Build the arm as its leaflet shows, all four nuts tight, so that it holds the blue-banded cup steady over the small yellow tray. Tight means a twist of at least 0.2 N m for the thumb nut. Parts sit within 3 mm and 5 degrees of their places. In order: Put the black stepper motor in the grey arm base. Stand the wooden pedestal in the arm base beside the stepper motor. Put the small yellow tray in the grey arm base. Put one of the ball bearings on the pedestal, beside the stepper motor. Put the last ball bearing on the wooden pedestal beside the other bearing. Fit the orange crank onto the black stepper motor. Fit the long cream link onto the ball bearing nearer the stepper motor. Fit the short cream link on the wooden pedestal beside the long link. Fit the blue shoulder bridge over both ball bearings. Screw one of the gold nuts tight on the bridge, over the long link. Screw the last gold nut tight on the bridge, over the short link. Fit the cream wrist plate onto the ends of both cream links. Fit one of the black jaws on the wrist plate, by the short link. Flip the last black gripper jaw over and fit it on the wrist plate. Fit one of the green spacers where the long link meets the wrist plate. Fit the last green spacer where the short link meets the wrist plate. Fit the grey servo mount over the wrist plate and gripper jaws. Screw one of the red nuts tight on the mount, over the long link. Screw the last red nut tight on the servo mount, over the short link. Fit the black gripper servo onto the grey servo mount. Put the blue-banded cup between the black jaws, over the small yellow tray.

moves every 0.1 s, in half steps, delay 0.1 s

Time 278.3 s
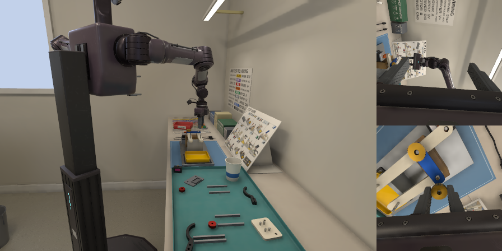C515 R522589568500600500543500590029e518488501 L421528613600500505500400500110e314468576

R487514503
R494512499
R499510496
hold
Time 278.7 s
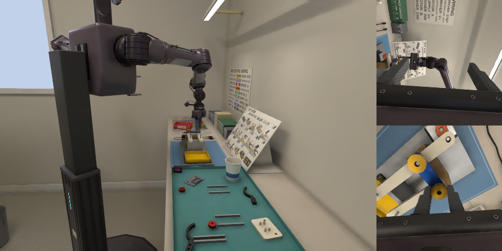C515 R520592569500600500543500590029e517490502 L421528613600500505500400500110e314468576

hold
hold
R500502497500546500500
R500502497500592500500
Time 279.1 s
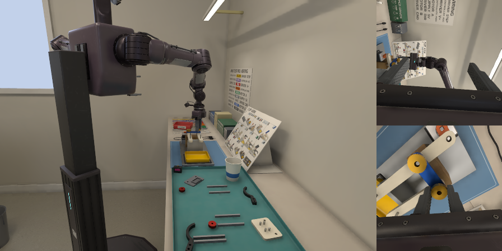C515 R520593569500600500547500589029e517490502 L421528613600500505500400500110e314468576

R500502497500610500500
R500502497500612500500
R500502497502612499500
R500502497502612499500
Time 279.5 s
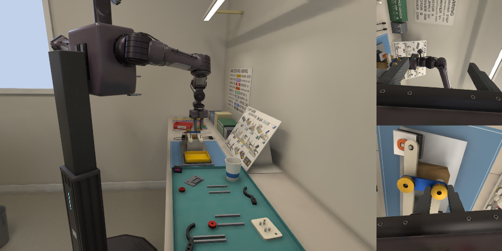C515 R520593569500600500599500517029e517497500 L421528613600500505500400500110e314468576

R500502497500614500500
R500502497500614500500
R500502497502612499500
R500502497502612499500
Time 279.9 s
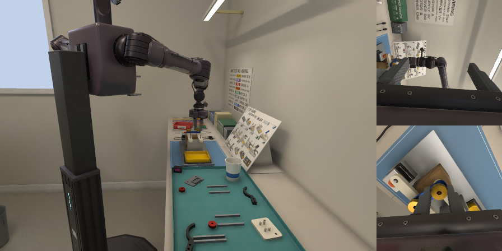C515 R520593569500600500584500446029e516500499 L421528613600500505500400500110e314468576

R500502497500612500500
R500502497500612500500e494508505
R500502497500612500500
R500502497500612500500e497498505
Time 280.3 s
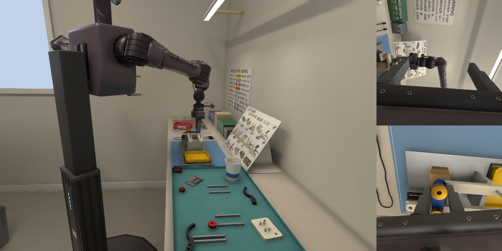C515 R520593569500600500515500401029e516504498 L421528613600500505500400500110e314468576

R500502497500612500500e497496505
R502502496500612500500e497500505
R502502496500614500500e497498505
R502502496500612500500
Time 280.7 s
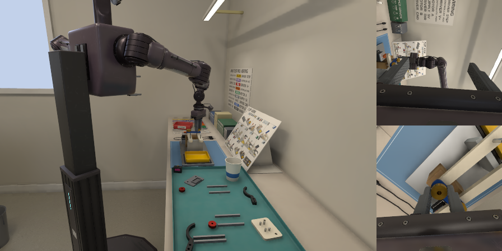C515 R520593569500600500428500430029e516504498 L421528613600500505500400500110e314468576

R502502496500612500500e495504504
R502500496500612500500e497500505
R502502496500612500500e496498508
R502502496500612500500e497500505
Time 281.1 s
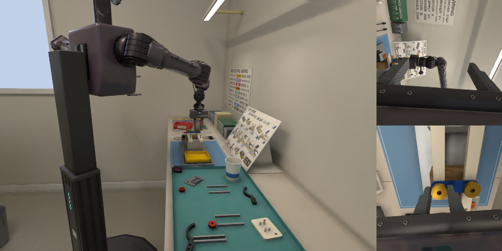C515 R520593569500600500400500507029e516504498 L421528613600500505500400500110e314468576

R502502496500612500500e497500505
R502502496500612500500e497498505
R502502496500612500500
R502502496500604500510e494510505
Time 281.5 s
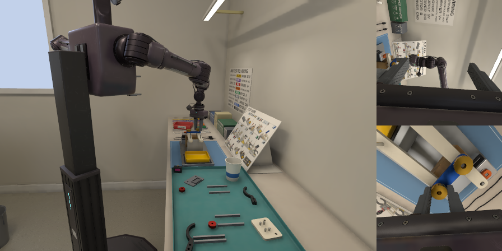C515 R520593569500600500431500572029e516504498 L421528613600500505500400500110e314468576

R500502497500564500508
R500502497500522500500
R500502497500504500500
hold
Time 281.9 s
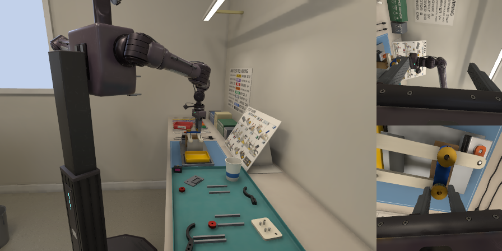C515 R520593569500600500464500593039e516505498 L421528613600500505500400500110e314468576

R499498496
hold
hold
hold
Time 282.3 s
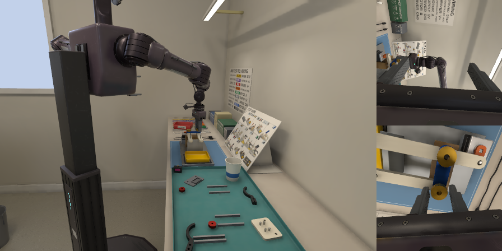C515 R520593569500600500464500593037e516505498 L421528613600500505500400500110e314468576

hold
hold
R500498497500452500500
R500498497500404500500
R500498497500388500500
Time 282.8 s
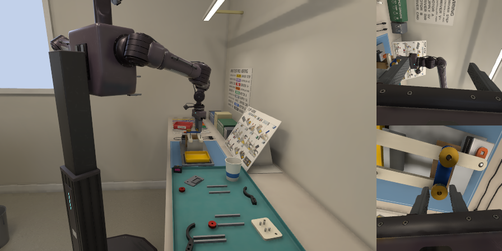C515 R520593569500600500451500587037e516504498 L421528613600500505500400500110e314468576

R499498498500388500500
R499498496500388500500e499474511
R499498496500388500500
R500498497500388500500
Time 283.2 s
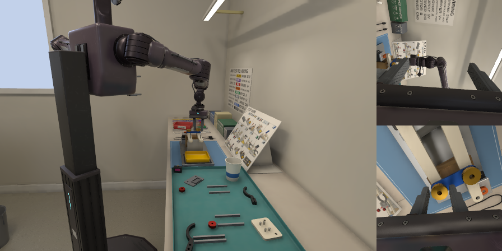C515 R520593569500600500402500521037e516500499 L421528613600500505500400500110e314468576

R499498498500388500500
R500498497500386500500
R499500496501386502500e497472513
R501498494501388502500
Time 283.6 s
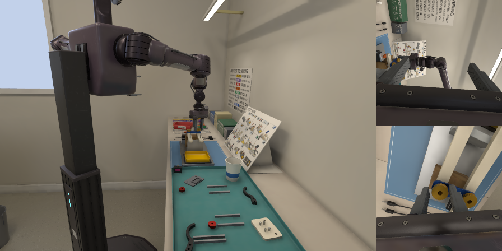C515 R520593569500600499420500439037e516495501 L421528613600500505500400500110e314468576

R501496494500388500500
R500498497502388499500
R499500498502388499500
R499498496500388500500
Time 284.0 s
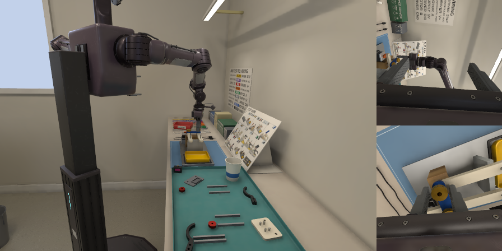C515 R520593569500600500494500400037e516489503 L421528613600500505500400500110e314468576

R500498497500388500500
R500498497500388500500
R499498496500388500500e495496509
R501498494500388500500e500508503
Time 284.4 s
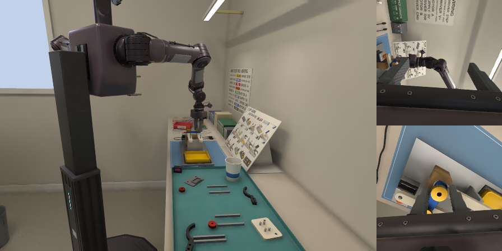C515 R520593569500600500578500438037e515484505 L421528613600500505500400500110e314468576

R501500494500388500500e498510501
R500498497500388500500e497506505
R500498497500394500493e496502508
R500498497500434500500
